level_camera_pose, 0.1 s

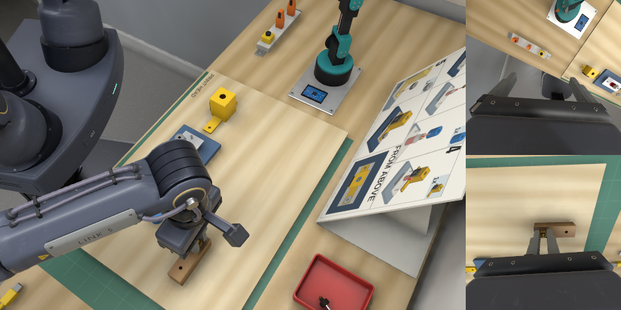R -78 647 247, 0 100 -1, -49 0 -87, 13. L 59 437 786, 0 100 0, -19 0 -98, 110. Base. Camera 1459, -2 84 55, 100 2 0
R481662312500600499451500413013 L515609446500600500481500402110 B500500500

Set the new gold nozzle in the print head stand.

R480655312500600500454500411000
